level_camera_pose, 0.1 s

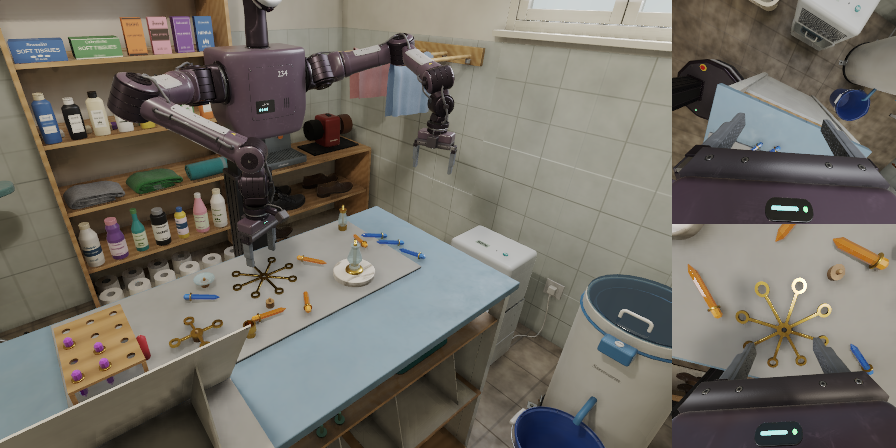R -198 616 920, 0 100 0, -49 0 -87, 82. L 330 497 1278, 0 100 0, 85 0 -53, 110. Base. Camera 1521, 1 49 87, 100 -1 0
R451654480500600500451500413082 L582624570500600500585500447110 B500500500

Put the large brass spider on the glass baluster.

R451656480500600500451500413082 L583624570
